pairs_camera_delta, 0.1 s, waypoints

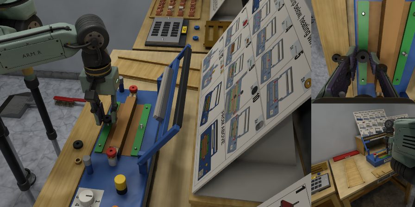R -132 34 843, 4 77 64, 99 7 -14, 26. Base. Camera 660, -4 -77 -64

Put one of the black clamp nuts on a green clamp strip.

position x=+1 y=+2 z=+1 rotation rx=-0.1 ry=+0.0 rz=+0.0 grip=-3 | base forward=+0 left=+1 turn_left=+0.0
